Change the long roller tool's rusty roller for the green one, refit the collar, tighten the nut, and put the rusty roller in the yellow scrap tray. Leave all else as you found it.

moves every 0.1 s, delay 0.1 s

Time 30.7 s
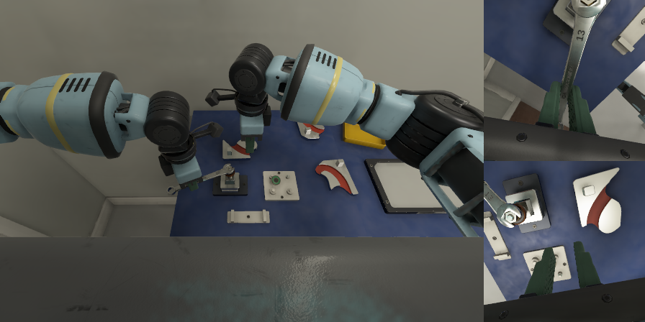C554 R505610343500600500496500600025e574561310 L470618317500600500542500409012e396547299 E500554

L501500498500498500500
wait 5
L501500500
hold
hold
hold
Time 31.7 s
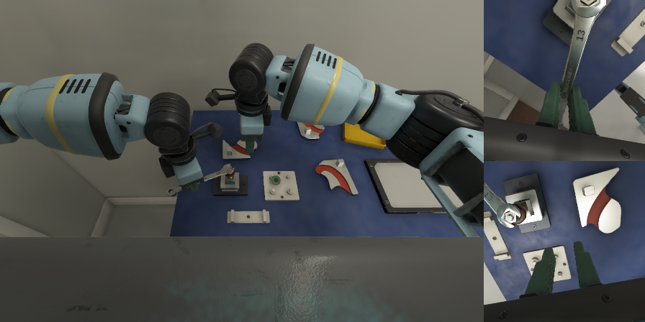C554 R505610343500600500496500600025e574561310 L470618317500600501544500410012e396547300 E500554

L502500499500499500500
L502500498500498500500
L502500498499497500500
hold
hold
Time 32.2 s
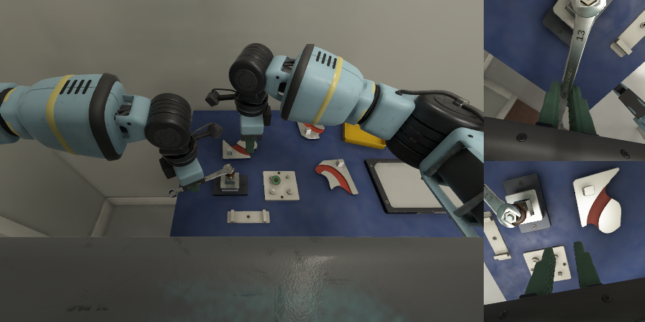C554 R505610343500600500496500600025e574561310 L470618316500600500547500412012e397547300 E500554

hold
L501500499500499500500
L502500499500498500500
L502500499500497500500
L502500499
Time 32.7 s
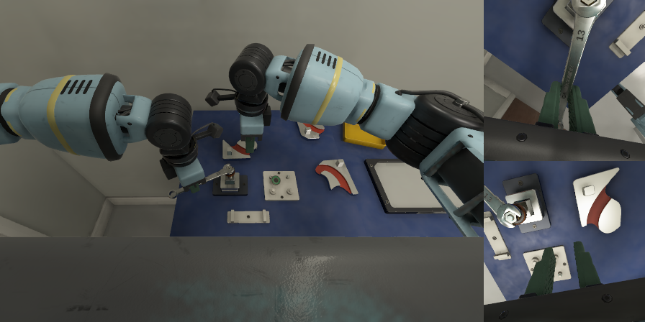C554 R505610343500600500496500600025e574561310 L471618316500600500549500413012e397547300 E500554

hold
hold
L501500500500499499500
L503500498500497499500
L504499496500495500500
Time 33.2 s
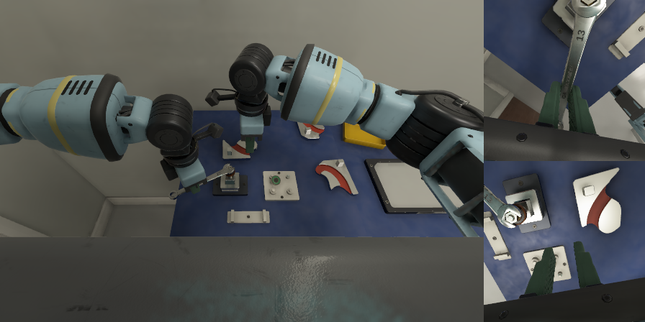C554 R505610343500600500496500600025e574561310 L471618315500600500551500414012e397548300 E500554

L505499495500493500500
L504500495500493500500
L504500495500494499500
L504500495500494499500
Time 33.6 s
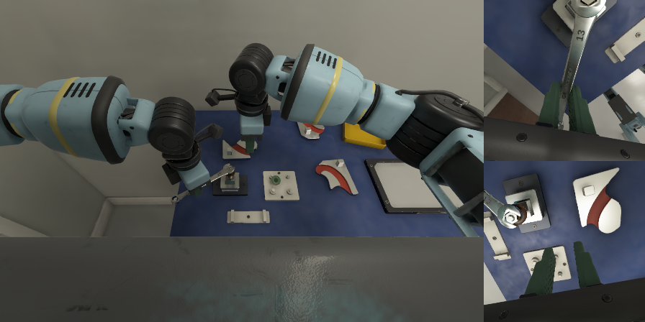C554 R505610343500600500496500600025e574561309 L472618313500600501559501419012e398548300 E500554

L504500496500494500500
L503500496499494500500
L504500496499494500500
L504500496500493500500
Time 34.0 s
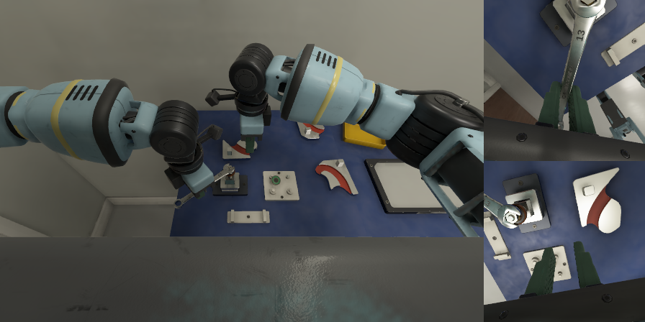C554 R505610343500600500496500600025e574561310 L474617311500600500567500426012e399549301 E500554

L505500496500493500500
L505500496500494499500
L504500497500495499500
L502500498
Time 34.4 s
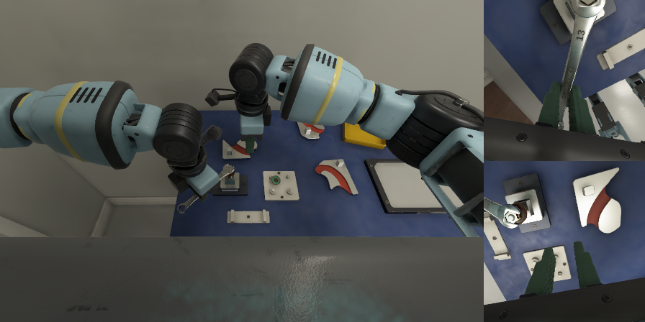C554 R505610343500600500496500600025e574561310 L476618310500600501574500433012e400549302 E500554

hold
hold
L499500498
L499500496
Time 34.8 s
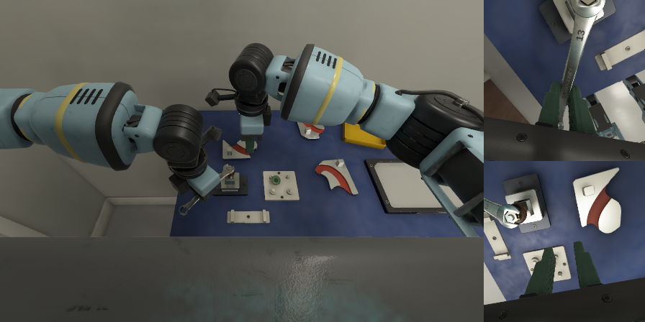C554 R505610343500600500496500600025e574561309 L476618309501600501574500433012e400550301 E500554

L497500494
L496500491e497496499
L494500490
L494499490
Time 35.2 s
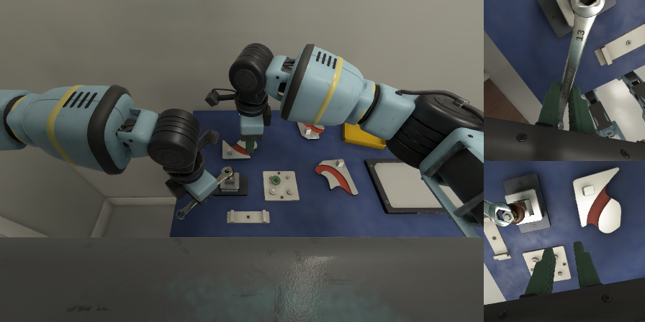C554 R504610343500600500496500600025e574561309 L474618305501600501574500433012e398549300 E500554

R498500499 L495499492
R497500497 L496499493
R495500496 L496499493500502500500
R495500495 L496498493500505499500
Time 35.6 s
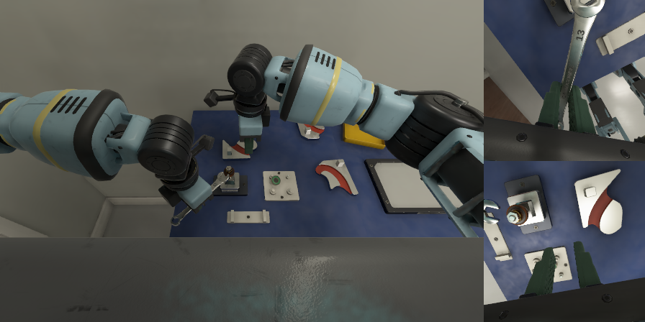C554 R503610341500600500496500600025e573561309 L472617302501600501573500431012e396548299 E500554

R494500494499501500500 L495497492501508498500
R494500493 L494496492501511497500
R493500492 L494496492501513497500
R492500491e497498500 L494495492502513497500
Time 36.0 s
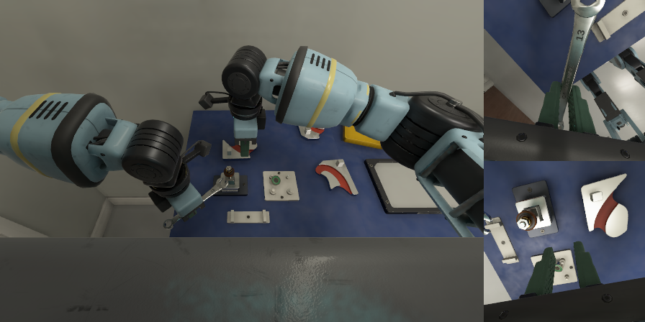C554 R500610338500600500497500600025e572562310 L470615298505600502560498420012e391548296 E500554

R492500491500501500500 L493494493502513497500
R492499492 L492493494501513497500
R492501492 L492492494501514496500
R492501492 L493491494502514496500
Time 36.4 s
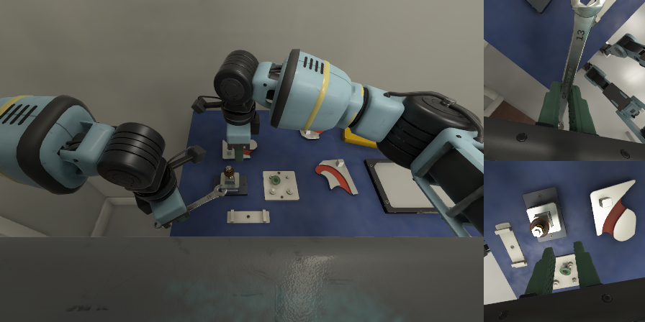C554 R497610335500600500498500600025e570562310 L466612296511599503542498409012e385546292 E500554

R493501492 L493491494502513497500
R493501492500501500500 L493491494501513497500
R494502493 L493491495501512497500
R494503493 L493492496502511497500
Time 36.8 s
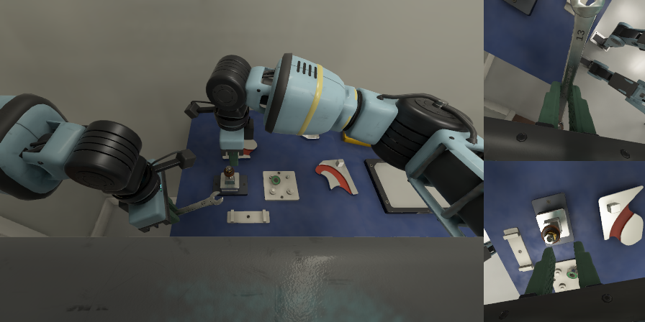C554 R494611332500600500499500600025e568562310 L463609293516599503524499403012e379545286 E500554

R495503493 L494492496502511497500
R496503493 L496493497501510497500
R496503494500501500500 L497494498501509498500
R497502496 L497495498501507498500
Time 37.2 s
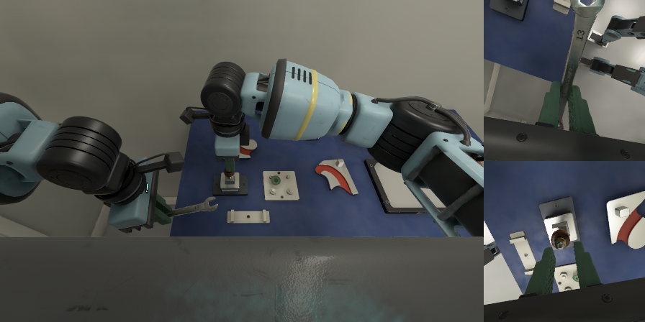C554 R492612329500600500499500600025e567564310 L462606292520598502511500401012e375544282 E500554

R498501498 L497496499500504499500
hold
R500500500 L500500500500500500500
hold
R500500500500500500497
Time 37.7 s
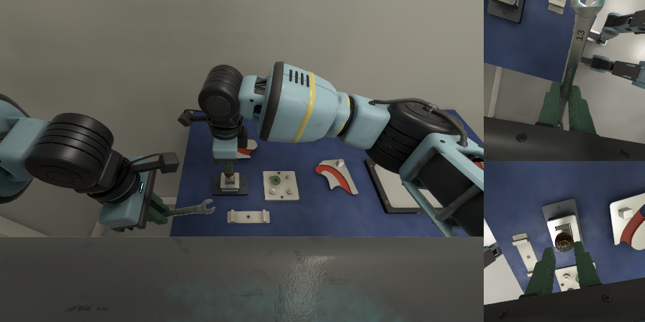C554 R492613328500600500500500600025e566564309 L461605292521598502508500400012e373543281 E500554

R500501500500500500497
R500503500
R500504500
R500504500
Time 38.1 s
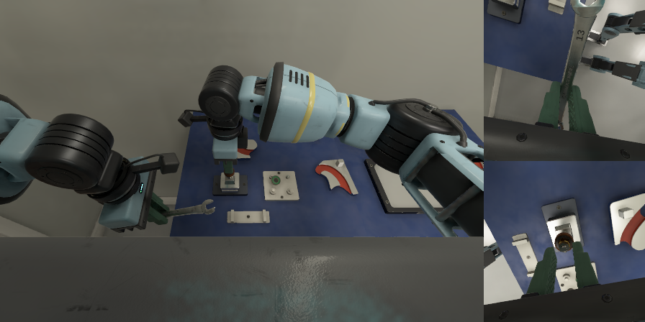C554 R492613328500600500500500600022e566564309 L461605292521598502508500400012e373543281 E500554

R499505500500499500500
R499505500
R499504500
R500503500501500501500
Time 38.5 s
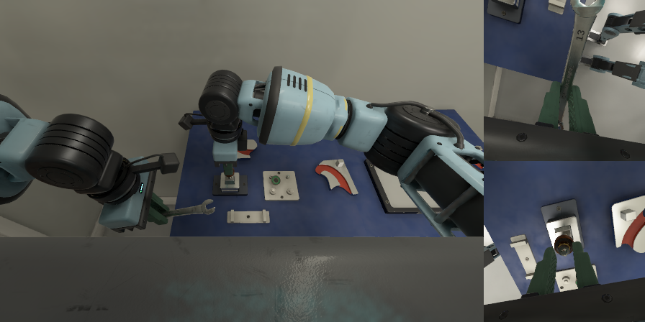C554 R491615328500600500499500600022e566565309 L461605292521598502508500400012e373543281 E500554

R500502500
R501501500500500500500
R500500500
R500500500500500500494
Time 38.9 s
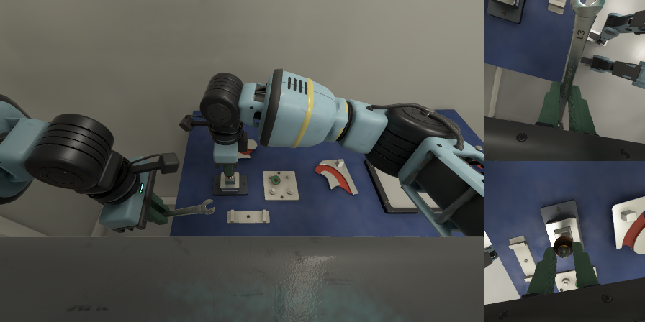C554 R491616328500600500499500600022e566566309 L461605292521598502508500400012e373543281 E500554

hold
hold
hold
R500500500500500500493
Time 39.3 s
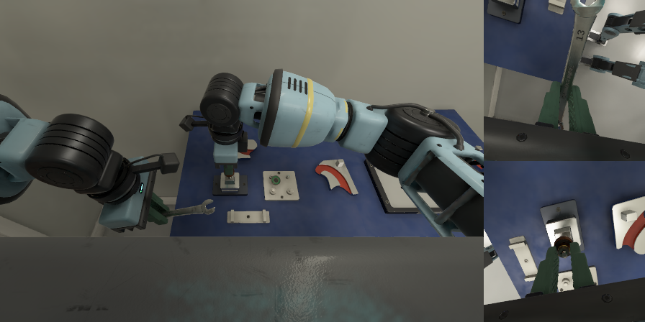C554 R491616328499600500499500600016e566566309 L461605292521598502508500400012e373543281 E500554

hold
hold
hold
R500500500500500500496
hold
hold
R500500500500500500504
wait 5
R500500500500495500500
R500500500500487500500
